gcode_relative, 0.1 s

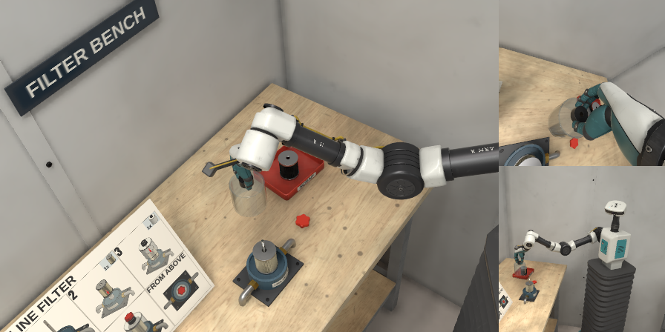R 679 -243 246, 0 0 -100, 44 -90 0, 26, tips 15 25 124, 25 65 125, 7 68 125, -10 41 57, -22 42 51. Base. Camera 454 576 1254, 16 -64 -75, -99 -11 -12

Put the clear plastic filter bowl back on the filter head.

G91 G1 X-2.4 Y16.6 Z5.1 A0.0 B0.0 C3.5 S12.1
